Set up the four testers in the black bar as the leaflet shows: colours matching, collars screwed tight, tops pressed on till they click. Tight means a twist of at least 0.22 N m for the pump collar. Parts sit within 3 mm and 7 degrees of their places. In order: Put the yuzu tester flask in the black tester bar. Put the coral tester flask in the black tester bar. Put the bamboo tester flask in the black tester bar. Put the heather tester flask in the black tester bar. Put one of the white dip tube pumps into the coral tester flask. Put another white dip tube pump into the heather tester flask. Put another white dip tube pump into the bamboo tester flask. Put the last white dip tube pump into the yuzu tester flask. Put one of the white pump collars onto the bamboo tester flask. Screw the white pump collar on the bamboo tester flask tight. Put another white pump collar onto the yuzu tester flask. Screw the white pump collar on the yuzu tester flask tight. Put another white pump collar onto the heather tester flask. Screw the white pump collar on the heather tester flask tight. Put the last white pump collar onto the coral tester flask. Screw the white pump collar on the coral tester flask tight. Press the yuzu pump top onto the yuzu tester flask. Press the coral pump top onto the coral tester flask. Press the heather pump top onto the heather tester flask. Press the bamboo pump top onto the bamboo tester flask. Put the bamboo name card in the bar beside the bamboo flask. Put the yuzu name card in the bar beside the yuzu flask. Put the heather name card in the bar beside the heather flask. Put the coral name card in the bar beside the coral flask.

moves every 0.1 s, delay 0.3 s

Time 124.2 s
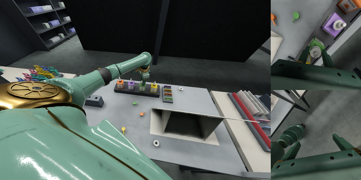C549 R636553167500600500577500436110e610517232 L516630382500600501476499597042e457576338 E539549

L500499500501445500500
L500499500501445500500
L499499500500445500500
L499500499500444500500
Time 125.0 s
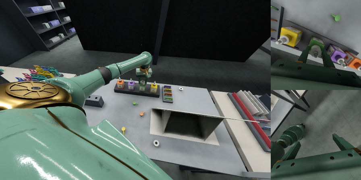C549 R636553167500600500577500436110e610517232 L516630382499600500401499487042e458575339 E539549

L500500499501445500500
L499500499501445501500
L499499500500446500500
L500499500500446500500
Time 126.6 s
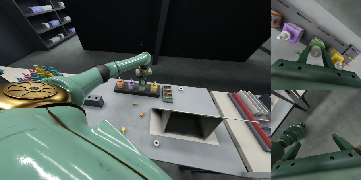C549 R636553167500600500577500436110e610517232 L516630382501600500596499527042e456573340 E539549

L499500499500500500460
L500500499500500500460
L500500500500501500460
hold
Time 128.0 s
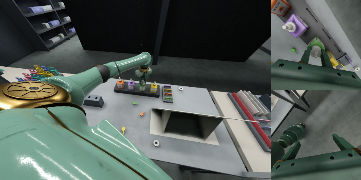C549 R636554167500600500577500436110e610517232 L516630382501600500590499544032e456573340 E539549

L499500499499552500500
L499501499499551500500
L500501499499551500500
L500500499499552500500
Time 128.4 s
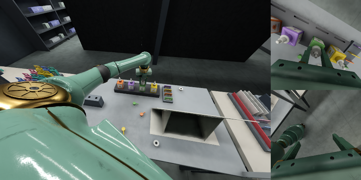C549 R636553167500600500577500436110e610517232 L516630382501600500600499496032e456573340 E539549

L500500499499552500500
L499500499499552500500
L499501499499551500500
L500500499499551500500
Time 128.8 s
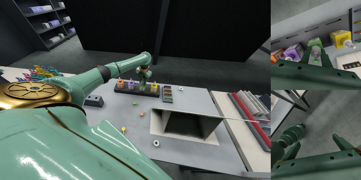C549 R636553167500600500577500436110e610517232 L516630382500600499569499427032e457574339 E539549

L500500499499552500500
L500501499499552500500
L499501499498552500500
L499501499498551500500
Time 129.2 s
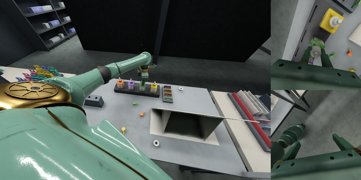C549 R636553167500600500577500436110e610517232 L516630382500600500499500400032e457574339 E539549

L499500499499551501500
L499501500499552501500
L498501500499552500500
L498501500499551500500
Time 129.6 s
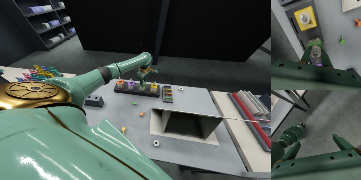C549 R636553167500600500577500436110e610517232 L516631382500600499430500429032e457575339 E539549

L499500500500550501500
L499500500500544501500
L499500500500534500500
L499501500500525500500
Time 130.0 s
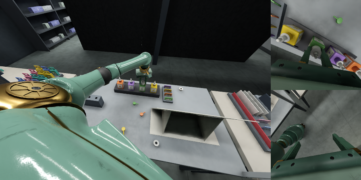C549 R636554167500600500577500436110e610517232 L516631382500600500400500498032e457576339 E539549

L499501500500519501500
L499501500500511501500
hold
hold
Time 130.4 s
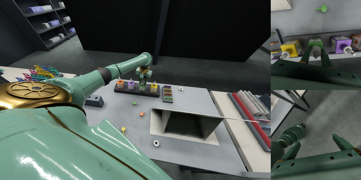C549 R636553167500600500577500436110e610517232 L516631382500600500412500547032e457576338 E539549

L500500500500500500517
hold
hold
hold
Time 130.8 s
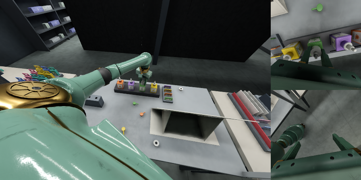C549 R636554167500600500577500436110e610518232 L516631382499600501418499557033e457576338 E539549

L500496500
L499485500
L499473500
L499467498500493500500
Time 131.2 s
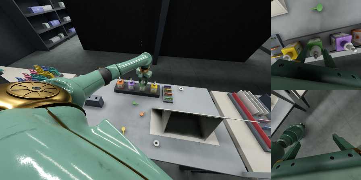C549 R636553167500600500577500436110e610517232 L516631382499600500418499557050e458576338 E539549

L499466496500484500500
L495469490500474500500
L492475483500466500500
L489482478500462501500
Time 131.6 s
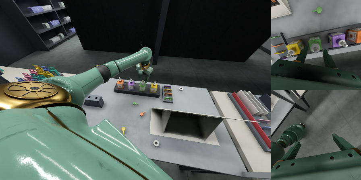C549 R636553167500600500577500436110e610517232 L516621381500600501416499554050e456572340 E539549

L488487477499461501500
L489490476499461500500
L489491477500461500500
L489491478500460500500
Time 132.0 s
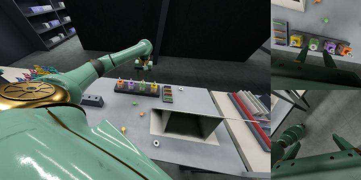C549 R636553167500600500577500436110e610518232 L513610375499600501401499510050e449566343 E539549

L490492478499461500500
L490492479499461500500
L490492479499460500500
L490492479500461500500
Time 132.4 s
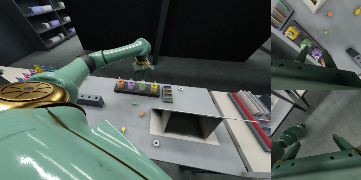C549 R636553167500600500577500436110e610517232 L508606365499600501411500454050e439561343 E539549

L491492480500461500500
L491492479499460500500
L490492480499461500500
L490492480500461500500
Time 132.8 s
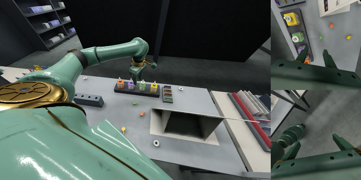C549 R636553167500600500577500436110e610517232 L504603357499600501451500413050e433555343 E539549

L490492479500461500500
L490492478499461501500
L490491479499461501500
L490491478500461500500
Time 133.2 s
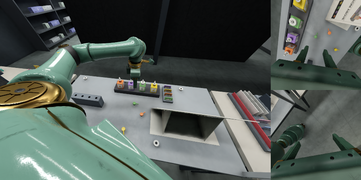C549 R636553167500600500577500436110e610518232 L500600349500600500500500400050e427550342 E539549

L490491477500461500500
L489490476500461500500
L488490476500462500500
L489490475499465500500
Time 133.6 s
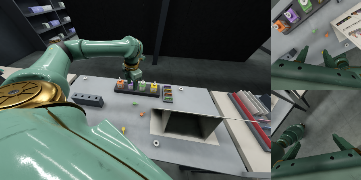C549 R636553167500600500577500436110e610517232 L495596339500600500562500421050e423545341 E539549

L489490476499468500500
L490491480500475500500
L492493484500482501500
L496497492499491501500
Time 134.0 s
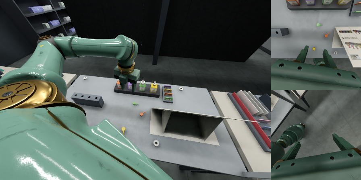C549 R636553167500600500577500436110e610518232 L490592328500600499594500466050e418541339 E539549

L499499497499497500500
hold
hold
hold
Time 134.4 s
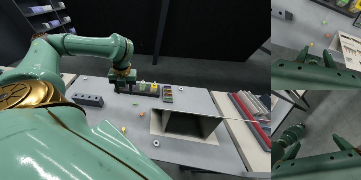C549 R636553167500600500577500436110e610517232 L487589322500600500600500494050e416539338 E539549

B500496500
B499488500
B498480500
B497472500
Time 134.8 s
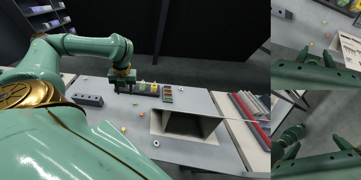C549 R636553167500600500577500436110e610517232 L487589322500600499600500494050e416539338 E539549

B497465500
B497459500
B496454500
B496451499
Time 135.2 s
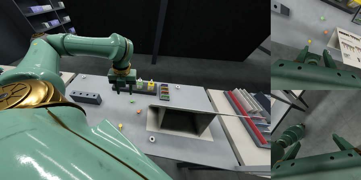C549 R636553167500600500577500436110e610517232 L487589322500600499600500494050e416539338 E539549

B496450499
B496450500
B496451500
B496454500
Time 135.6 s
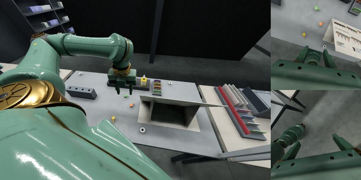C549 R636554167500600500577500436110e608518234 L487589322500600499600500494050e414539340 E539549

B496458500
B497464500
L499500501 B497471500
B498479500
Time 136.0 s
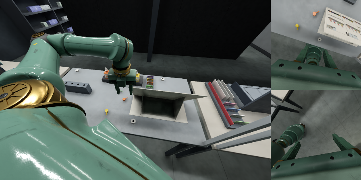C549 R636553167500600500577500436110e610517232 L487589322500600499600500494050e416539338 E539549

B499487499
hold
hold
hold
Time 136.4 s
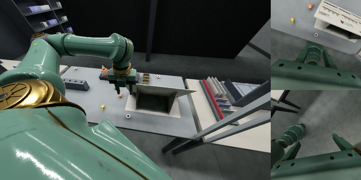C549 R635554167500600500577500436110e609517233 L487589322500600499600500494050e415539339 E539549

hold
hold
L500511499
L499524500
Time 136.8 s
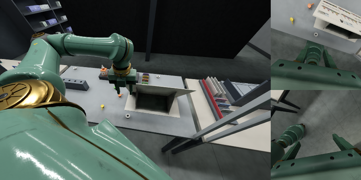C549 R636553167500600500577500436110e610517232 L487589322500600499600500494050e417539338 E539549

L498537501
L499545501501499499500
L499549500
L499552500501500499500
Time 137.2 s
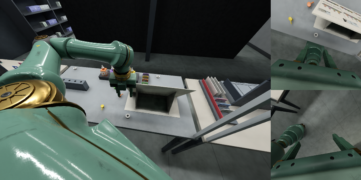C549 R636553167500600500577500436110e610518232 L487596322500600499600500494050e416541338 E539549

L499554500
L499553500
L499549500
L500543499
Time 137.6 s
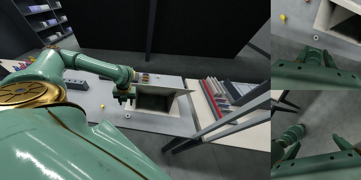C549 R636553167500600500577500436110e610517232 L487618322500600499600500495050e416549338 E539549

L500534499
L500524500501500500500
L500513500
hold
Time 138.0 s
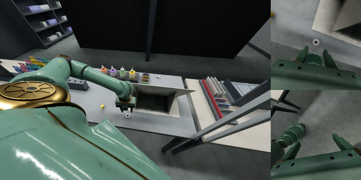C549 R636553167500600500577500436110e610517232 L487639322501600499600499495050e419559337 E539549

hold
hold
L499508501500498499500
L499517502500496499500
L500523502
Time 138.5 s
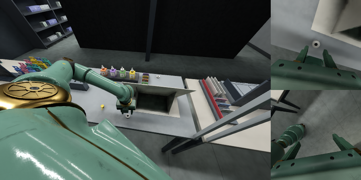C549 R636553167500600500577500436110e610517232 L487644322501600500600499495050e420562337 E539549

L500525501
L500524500
L499520499
L499511499
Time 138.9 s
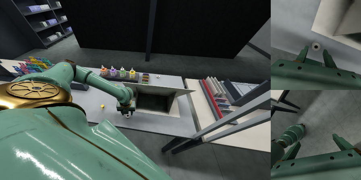C549 R636553167500600500577500436110e610517232 L487650323501600500600499498050e421565336 E539549

L500504500
hold
hold
L500499499501500500460
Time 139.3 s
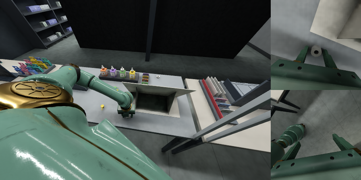C549 R636553167500600500577500436110e610517232 L487658323501600500600499499050e423569335 E539549

L499499499501500500460
L499500500500500500465
hold
L500498500
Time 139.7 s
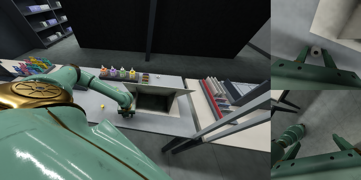C549 R636553167500600500577500436110e610517232 L487658323501600501600499499035e423569335 E539549

L500488500500499500500
L498477501500497500500
L492467503500494500500e486478502
L484461506500491500500
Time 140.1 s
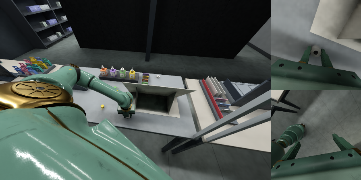C549 R636553167500600500577500436110e610518232 L487658323501600501600499498033e423569335 E539549

L473464511500488500500
L463470514499486500500
L456475517499484500500
L453478518500483501500
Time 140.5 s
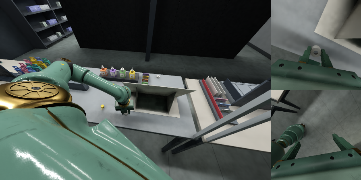C549 R636553167500600500577500436110e610517232 L484647324502600501600498505033e417560335 E539549

L454479518500483501500
L454479518500482500500
L453479519500481500500
L454479518500482500500
